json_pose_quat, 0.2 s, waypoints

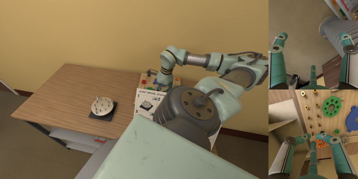R 168 -544 154, 0 0 -100, -36 -93 0, 17, tips 0 -17 147, 14 8 146, -14 8 146. L 345 291 429, 0 0 -100, 0 -100 0, 142, tips 0 82 147, 71 -41 147, -71 -41 147. Base. Head -58 48. Camera 64 -68 677, 35 -57 -74, -85 -53 0
{"right": {"position": [0.168, -0.544, 0.154], "rotation": [0.000, -0.983, 0.186, -0.002], "gripper": 0.017, "thumb": [0.000, -0.017, 0.147], "index": [0.014, 0.008, 0.146], "middle": [-0.014, 0.008, 0.146]}, "left": {"position": [0.345, 0.291, 0.429], "rotation": [0.001, 1.000, 0.000, -0.001], "gripper": 0.142, "thumb": [0.000, 0.082, 0.147], "index": [0.071, -0.041, 0.147], "middle": [-0.071, -0.041, 0.147]}, "base": [0.000, 0.000, 0.000], "head": [-1.015, 0.837]}

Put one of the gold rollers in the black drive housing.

{"right": {"position": [0.130, -0.547, 0.115], "rotation": [0.001, -0.990, 0.138, -0.001], "gripper": 0.018, "index": [0.015, 0.009, 0.147], "middle": [-0.015, 0.009, 0.147]}, "head": [-1.013, 0.837]}
